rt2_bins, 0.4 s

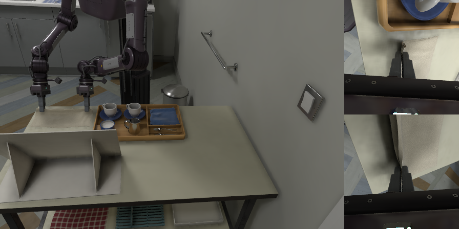R 423 -86 23, 32 32 -89, 63 63 45, 2. L 269 64 25, 32 32 -89, 62 63 46, 2. Base. Camera 803 1020 758, -64 -50 -58, -65 76 7

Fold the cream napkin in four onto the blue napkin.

0 128 128 128 128 128 128 205 128 129 128 128 128 128 199 128 128 128
